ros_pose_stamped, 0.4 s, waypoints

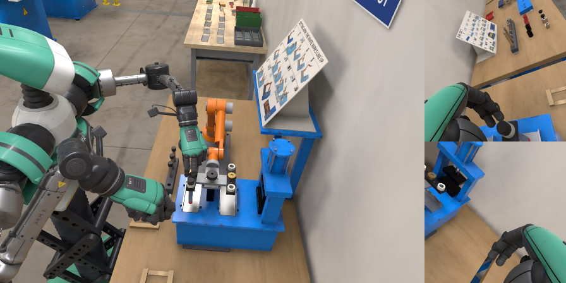R 400 -306 473, 1 0 -100, 98 20 1, 37, tips 15 21 124, 24 73 125, 7 73 126, -10 40 66, -21 39 60. L 451 -38 353, -1 -4 -100, -37 93 -3, 28, tips 14 -26 124, 24 -68 126, 6 -68 126, -10 -40 63, -22 -40 58. Base. Camera 528 -672 1005, -1 77 -64, 100 6 6
right_pose: {position: {x: 0.3999, y: -0.3060, z: 0.4729}, orientation: {x: 0.632, y: 0.775, z: 0.003, w: 0.003}}
right_gripper: {position: 0.0371}
right_thumb: {thumb_x: 0.0150, thumb_y: 0.0207, thumb_z: 0.1242}
right_index: {index_x: 0.0239, index_y: 0.0727, index_z: 0.1251}
right_middle: {middle_x: 0.0066, middle_y: 0.0730, middle_z: 0.1255}
right_ring: {ring_x: -0.0102, ring_y: 0.0400, ring_z: 0.0662}
right_little: {little_x: -0.0215, little_y: 0.0386, little_z: 0.0598}
left_pose: {position: {x: 0.4509, y: -0.0377, z: 0.3525}, orientation: {x: 0.189, y: -0.982, z: 0.017, w: 0.009}}
left_gripper: {position: 0.0275}
left_thumb: {thumb_x: 0.0145, thumb_y: -0.0255, thumb_z: 0.1245}
left_index: {index_x: 0.0240, index_y: -0.0683, index_z: 0.1258}
left_middle: {middle_x: 0.0064, middle_y: -0.0678, middle_z: 0.1255}
left_ring: {ring_x: -0.0098, ring_y: -0.0398, ring_z: 0.0625}
left_little: {little_x: -0.0218, little_y: -0.0396, little_z: 0.0578}
base: {forward: 0.0000, left: 0.0000, turn_left: 0.000}

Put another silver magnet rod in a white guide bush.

right_pose: {position: {x: 0.3994, y: -0.3046, z: 0.4735}, orientation: {x: 0.632, y: 0.775, z: 0.002, w: 0.003}}
right_thumb: {thumb_x: 0.0150, thumb_y: 0.0200, thumb_z: 0.1242}
right_index: {index_x: 0.0239, index_y: 0.0731, index_z: 0.1251}
right_middle: {middle_x: 0.0066, middle_y: 0.0737, middle_z: 0.1255}
right_ring: {ring_x: -0.0102, ring_y: 0.0400, ring_z: 0.0659}
right_little: {little_x: -0.0210, little_y: 0.0391, little_z: 0.0595}
left_pose: {position: {x: 0.3792, y: 0.0766, z: 0.2901}, orientation: {x: 0.191, y: -0.982, z: 0.007, w: 0.007}}
left_gripper: {position: 0.0274}
left_thumb: {thumb_x: 0.0144, thumb_y: -0.0256, thumb_z: 0.1245}
left_index: {index_x: 0.0241, index_y: -0.0686, index_z: 0.1258}
left_middle: {middle_x: 0.0064, middle_y: -0.0677, middle_z: 0.1255}
left_ring: {ring_x: -0.0098, ring_y: -0.0398, ring_z: 0.0648}
left_little: {little_x: -0.0214, little_y: -0.0392, little_z: 0.0590}
base: {forward: 0.0000, left: -0.0001, turn_left: 0.000}
